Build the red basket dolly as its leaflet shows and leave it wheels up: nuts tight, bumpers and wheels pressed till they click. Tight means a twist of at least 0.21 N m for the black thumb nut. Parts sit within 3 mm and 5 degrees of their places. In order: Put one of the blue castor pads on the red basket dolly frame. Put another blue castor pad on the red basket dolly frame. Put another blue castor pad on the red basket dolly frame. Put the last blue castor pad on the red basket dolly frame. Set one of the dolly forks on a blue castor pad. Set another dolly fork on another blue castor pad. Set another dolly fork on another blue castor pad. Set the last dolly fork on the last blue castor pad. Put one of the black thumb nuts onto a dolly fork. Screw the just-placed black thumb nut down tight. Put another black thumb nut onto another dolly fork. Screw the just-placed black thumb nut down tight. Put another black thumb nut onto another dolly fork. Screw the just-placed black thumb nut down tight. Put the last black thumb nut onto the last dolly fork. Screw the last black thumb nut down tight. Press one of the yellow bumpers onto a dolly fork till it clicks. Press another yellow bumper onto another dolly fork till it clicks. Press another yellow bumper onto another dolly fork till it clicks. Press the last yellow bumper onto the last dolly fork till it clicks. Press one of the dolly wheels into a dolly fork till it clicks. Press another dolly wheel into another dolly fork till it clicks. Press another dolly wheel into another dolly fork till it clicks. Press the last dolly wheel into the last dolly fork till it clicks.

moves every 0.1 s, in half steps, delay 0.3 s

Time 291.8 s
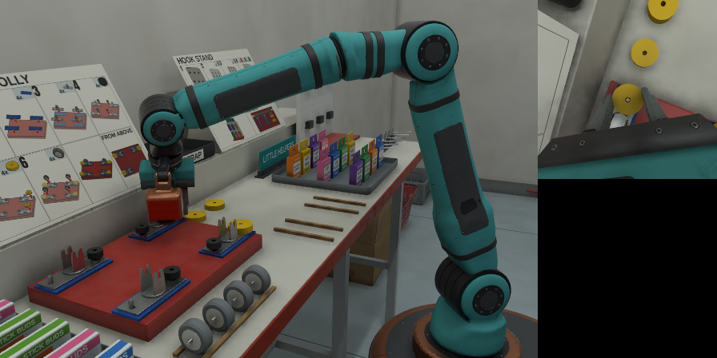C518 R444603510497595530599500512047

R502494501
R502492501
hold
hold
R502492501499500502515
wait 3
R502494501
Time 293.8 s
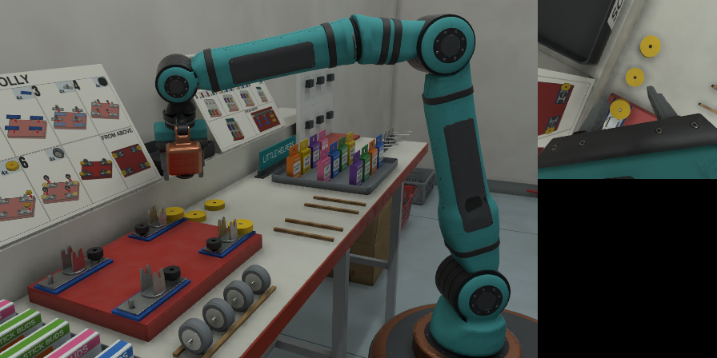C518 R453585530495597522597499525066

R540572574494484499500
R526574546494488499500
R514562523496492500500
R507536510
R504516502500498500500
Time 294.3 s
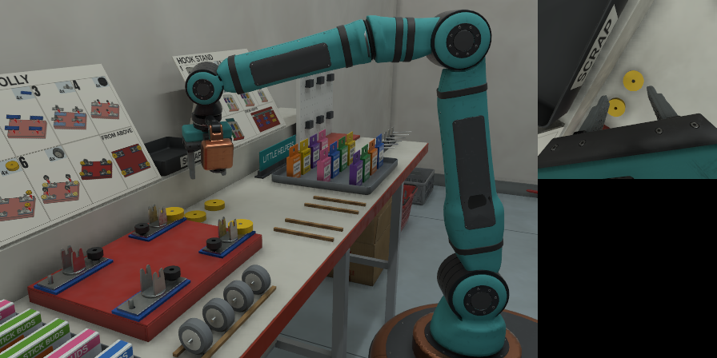C518 R462596548494598517594500535066

hold
hold
R502512501
R502528501
R502544501
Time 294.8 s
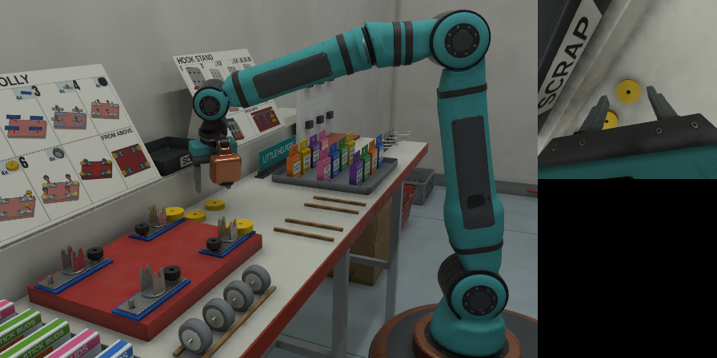C518 R463602550494599515593500537066

R502548501
R503540499
R503528499
hold
R502504501
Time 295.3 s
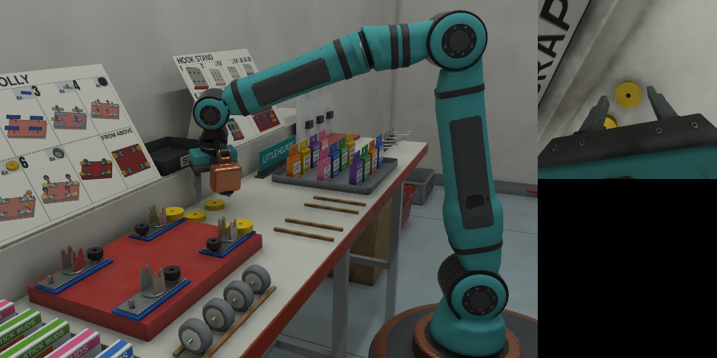C518 R463610550494599515593500537066

hold
R502498501502500501471
hold
hold
hold
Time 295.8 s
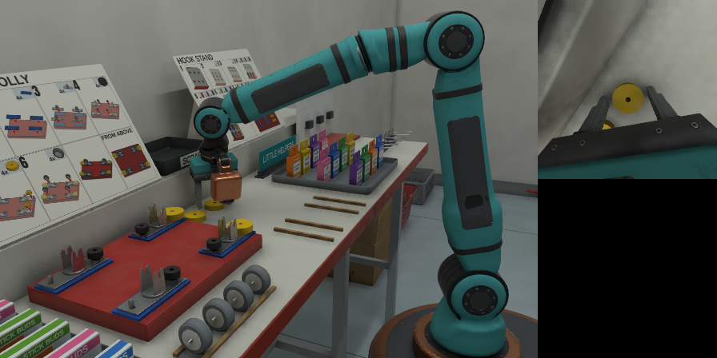C518 R463613550494599516593500537056

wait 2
R502478501
R502456501
R504428502500502500500
R504414502500504500500
R502420501
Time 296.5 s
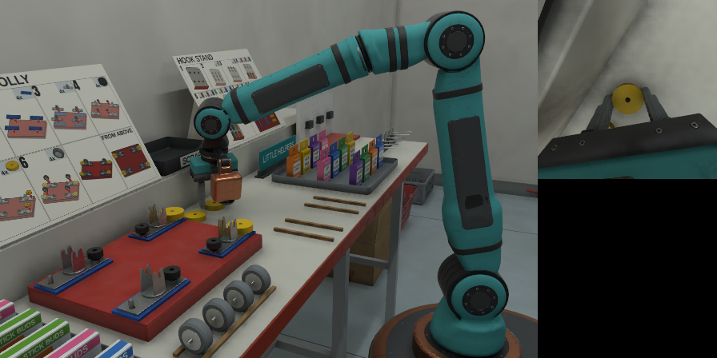C518 R463610550494598516593500537050

R502438501500504500500
R502464501
hold
hold
hold
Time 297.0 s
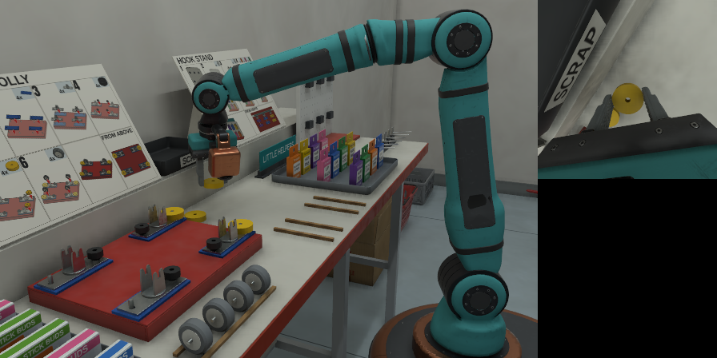C518 R463596550494598516594500535050

R498474490
R490452474500502500500
R472444440500504500500
R456456411500506500500
R442472387498508499500
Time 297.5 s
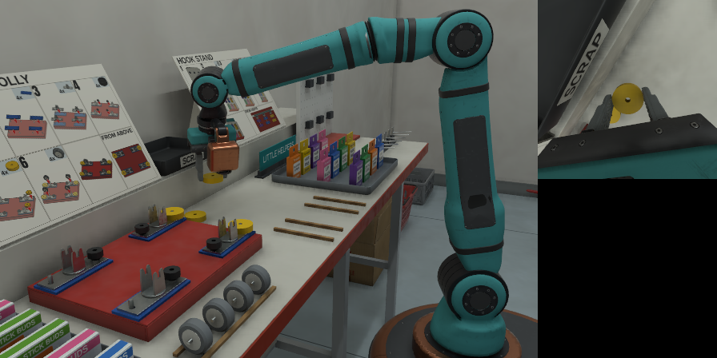C518 R462592548494598516594500535050

R440482378
R439484375497506501500
R439486375499506502500
R439486375499506502500
R438488377500506500500
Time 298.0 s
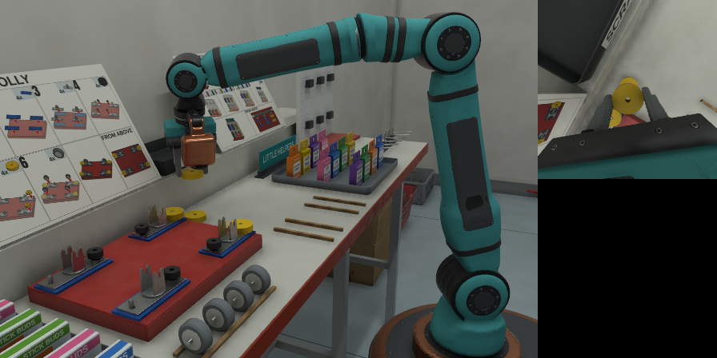C518 R449585523495599517596499530050

R438488377500506500500
R438486377499506502500
R439486375497506501500
R439486375497506501500
R439488375498506499500
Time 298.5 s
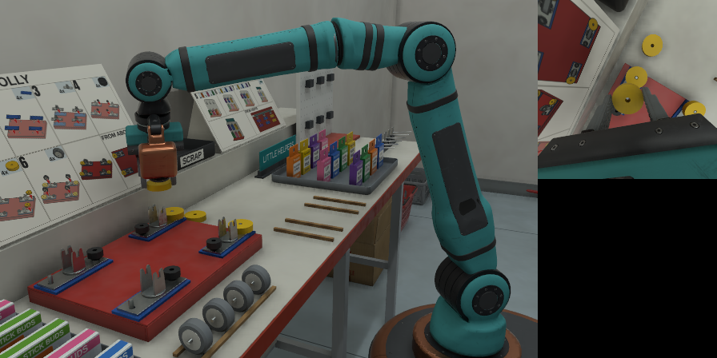C518 R435583495496598517597500525050

R438488377500506500500
R438486377500506500500
R438486377499506502500
R439486375499506502500
R440488378499506502500
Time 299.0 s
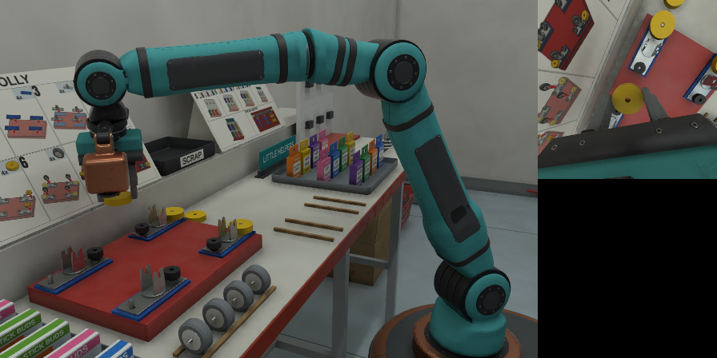C518 R423581471497599517598499521050

R440498378500506500500
R443516386500506500500
R458556416500506500500
R478590451500506500500
R494594484499506502500
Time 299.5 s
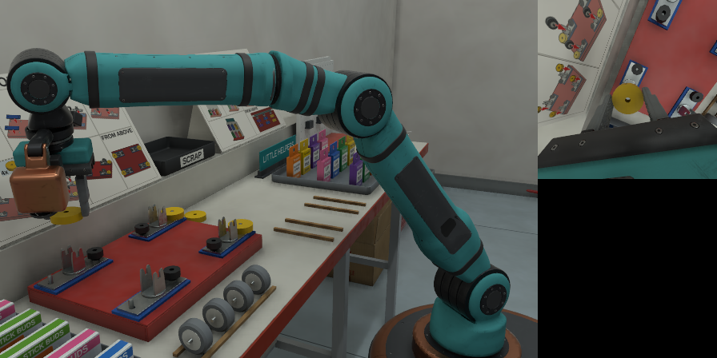C518 R408581441498598517599499515050

R502576496
R502544501
hold
hold
hold
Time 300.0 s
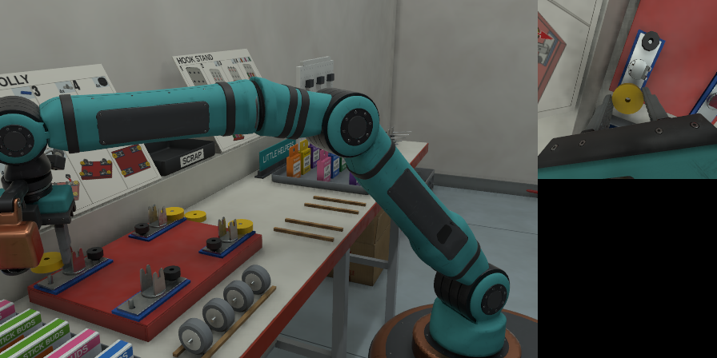C518 R406598437498598517599500512050

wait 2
R504498502
R504500502500502500500
R504508502
R504516502
R504522502
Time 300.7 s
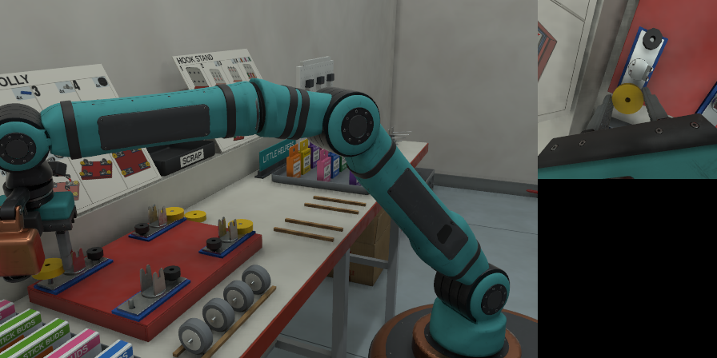C518 R406598438498599517599500512050

R504522502
R502520501
R502516501
hold
hold
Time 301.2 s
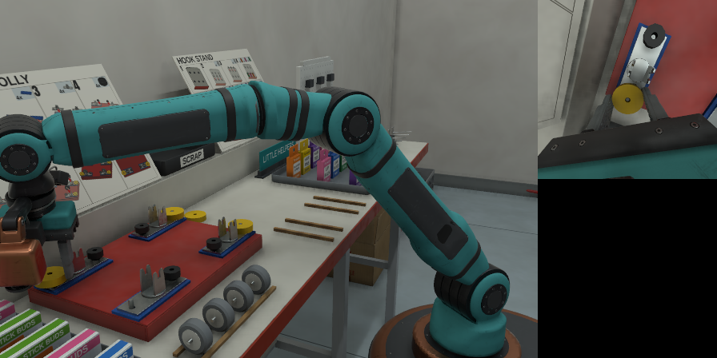C518 R406603438498599517599500512050

hold
R504500502
R504492502
R504490502
hold
hold
R504490502500500500514
R504490502500500500512
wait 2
R502494501
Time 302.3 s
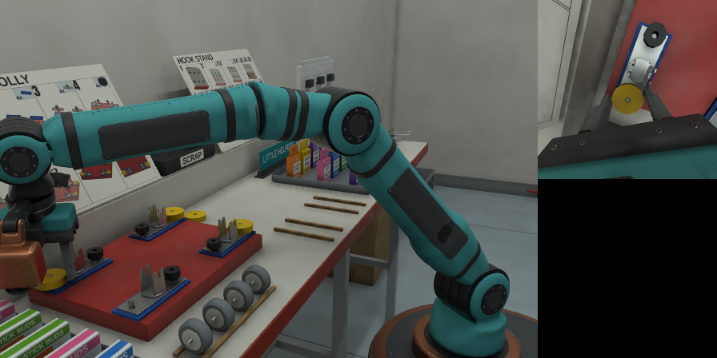C518 R407602438498599517599500512062

R502472501500498500500
R502442501500496500500
R502406501500492500500
R504386506500490500500
R519390532500486500500
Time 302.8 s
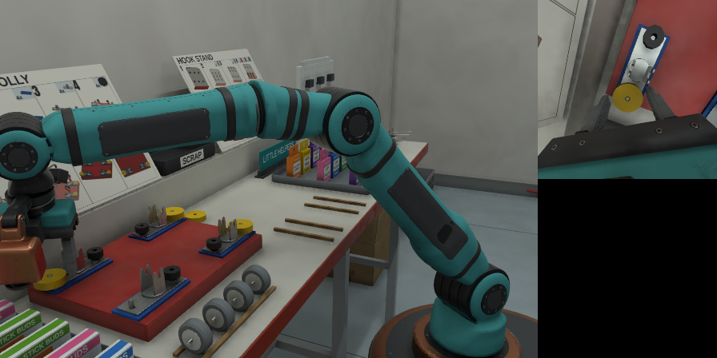C518 R406599438498599517599500513062

R534410563500484500504
R550444594500484500500
R560474612500484500500
R564496618500486500500
R564502622500486500500
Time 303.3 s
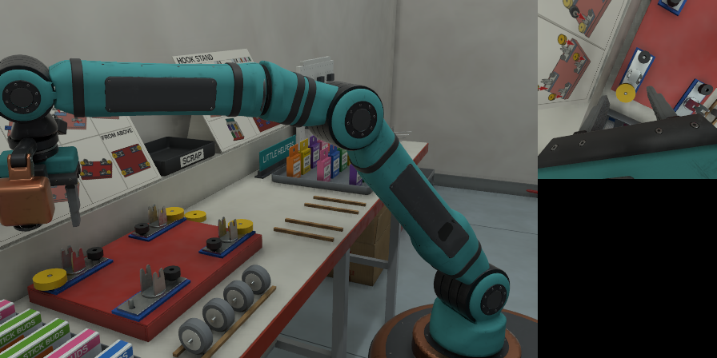C518 R412578449496599516597500524066

R565502620500486500500
R564502622500486500500
R564502622500486500500
R564502622500488500500
R564504622500488500500
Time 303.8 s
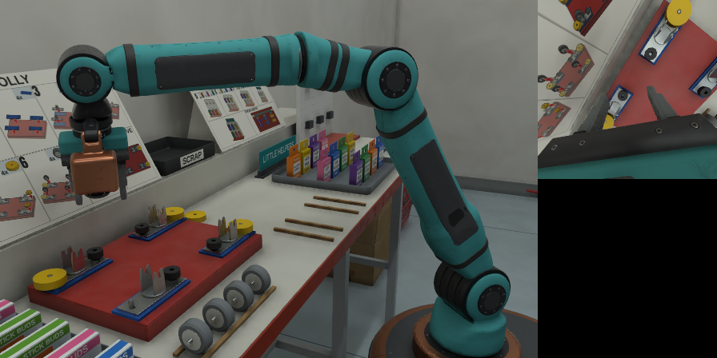C518 R425579475495599516594500534066

R565502620500488500500
R565502620500486500500
R565502620500486500500
R564502622500486500500
R565506620502486501500
